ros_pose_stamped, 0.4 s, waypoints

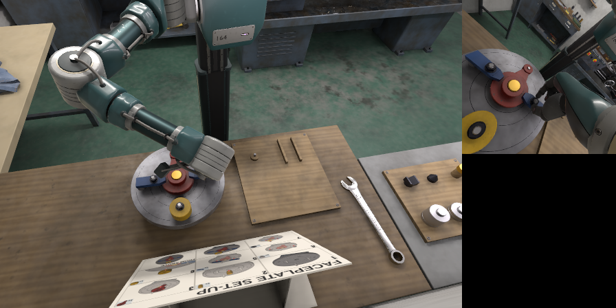R 445 -183 109, 0 1 -100, -100 -1 0, 7, tips 15 32 124, 16 63 126, 6 43 74, -10 41 66, -21 39 59. Base. Camera 840 -230 734, -55 19 -82, 30 95 2
pose: {position: {x: 0.4446, y: -0.1831, z: 0.1092}, orientation: {x: -0.711, y: 0.703, z: 0.004, w: 0.001}}
gripper: {position: 0.0066}
thumb: {thumb_x: 0.0153, thumb_y: 0.0315, thumb_z: 0.1243}
index: {index_x: 0.0155, index_y: 0.0633, index_z: 0.1257}
middle: {middle_x: 0.0062, middle_y: 0.0431, middle_z: 0.0742}
ring: {ring_x: -0.0101, ring_y: 0.0407, ring_z: 0.0656}
little: {little_x: -0.0215, little_y: 0.0390, little_z: 0.0592}
base: {forward: 0.0000, left: 0.0000, turn_left: 0.000}

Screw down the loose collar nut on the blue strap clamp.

pose: {position: {x: 0.4442, y: -0.1843, z: 0.1079}, orientation: {x: -0.678, y: 0.735, z: 0.002, w: 0.001}}
gripper: {position: 0.0000}
thumb: {thumb_x: 0.0160, thumb_y: 0.0389, thumb_z: 0.1222}
index: {index_x: 0.0161, index_y: 0.0545, index_z: 0.1234}
middle: {middle_x: 0.0062, middle_y: 0.0432, middle_z: 0.0723}
ring: {ring_x: -0.0102, ring_y: 0.0407, ring_z: 0.0642}
little: {little_x: -0.0208, little_y: 0.0391, little_z: 0.0577}
